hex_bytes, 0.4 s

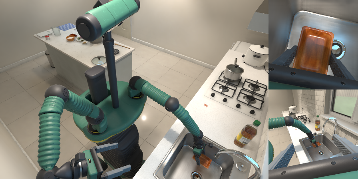R -54 638 289, 86 32 41, 48 -19 -86, 110. L 519 1209 531, 28 93 -24, -64 0 -77, 88. Base. Camera 2054, 0 68 74, 100 0 0

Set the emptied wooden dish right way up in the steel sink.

8008008008008008000007137FBAE6800800800517800800800
